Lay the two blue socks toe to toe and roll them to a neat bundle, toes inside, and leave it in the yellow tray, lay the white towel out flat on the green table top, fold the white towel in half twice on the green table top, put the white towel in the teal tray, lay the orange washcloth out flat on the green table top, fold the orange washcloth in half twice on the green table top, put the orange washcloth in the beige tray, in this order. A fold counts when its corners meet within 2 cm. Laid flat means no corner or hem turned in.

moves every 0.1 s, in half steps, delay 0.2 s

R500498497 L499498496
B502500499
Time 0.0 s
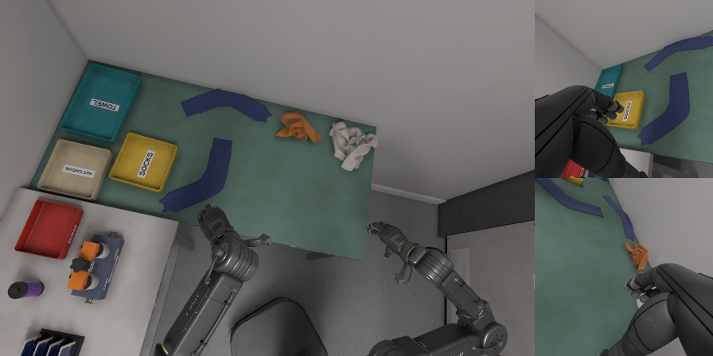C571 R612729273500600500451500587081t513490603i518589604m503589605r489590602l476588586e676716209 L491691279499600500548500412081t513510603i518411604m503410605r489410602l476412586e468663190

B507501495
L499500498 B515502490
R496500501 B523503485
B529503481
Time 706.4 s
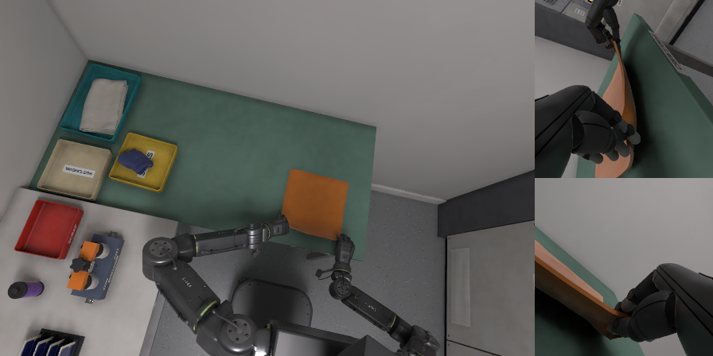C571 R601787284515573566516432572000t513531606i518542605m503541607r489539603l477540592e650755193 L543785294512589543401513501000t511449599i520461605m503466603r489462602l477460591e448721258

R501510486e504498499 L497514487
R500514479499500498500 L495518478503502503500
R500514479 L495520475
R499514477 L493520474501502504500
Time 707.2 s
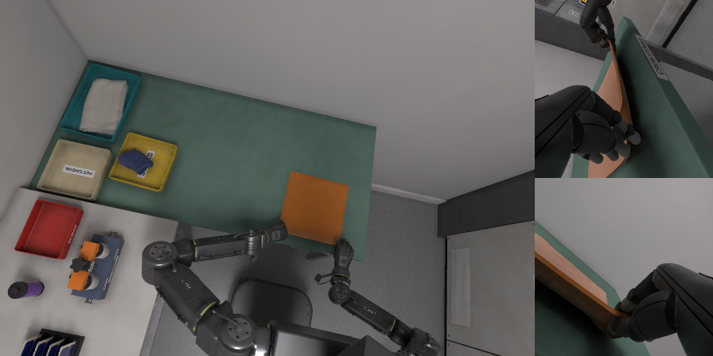C571 R601790279515574566515433572000t513531606i518542605m503541607r489539603l477540592e651755192 L542790289511589544401511502000t511449599i520461605m503466603r489462602l477460591e447724256

hold
hold
R500500497
hold
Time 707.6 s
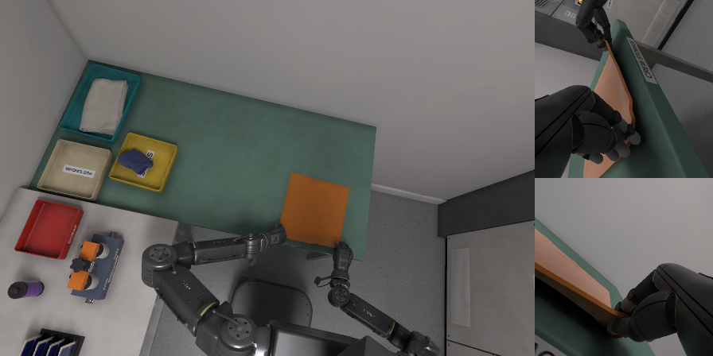C571 R600792277515574565516433573000t513531606i518542605m503541607r489539603l477540592e650755189 L541792287510589545401510502000t511449599i520461605m503466603r489462602l477460591e447726254

hold
Lt503493497i497508496m501501499
Rt501514495i499495498m501499498r500505500l499504500 Lt503503501i498502498m500496501r500494501l498495501
Rt500499498i500510501m500510499r499512501l499512501 Lt501520505i498490501m499484503r499486501l498488501
Rt500490499i500515500m500516499r500518500l499521501 Lt500529505i499483502m499481503r500482500l499482501
Rt500489499i500517500m500516499r500513500l501516500 Lt501531506i500481502m499478504r500488499l501485500
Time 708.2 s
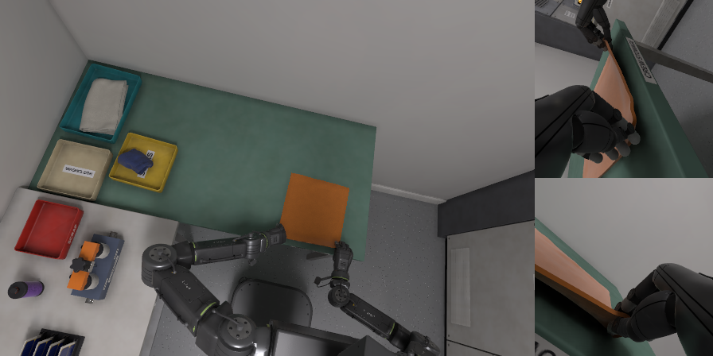C571 R600792277515574565516433573000t513531606i518542605m503542606r489541602l476542592e650755189 L541792287510589544401510502000t512449599i519461604m504465602r489459603l476458592e447726254

Ri500512498r501508499 Lt501539506i501478502m499479505r501492499
Ri500505499r500505499l501503499 Lt502544507i501473503m499479507r501495500l502496499
Rt500499500m500501500r500503500 Lt502548507i500469504m499480508r500497500
Lt504550508i500465505
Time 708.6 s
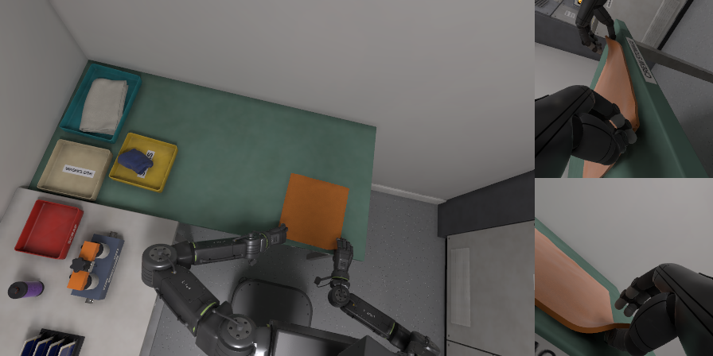C571 R600792277515574565516433573026t512521604i518559605m503559605r489557602l477560592e650755189 L541792287510589544401510502000t512452595i518460599m504463596r489443602l476441592e447726254

Lt504550509i499463506l500499500
Lt504552509i498460505
Lt506554509i498459505
Lt509556509i497458505
Lt511557508i496457504
Lt512559508i495455504
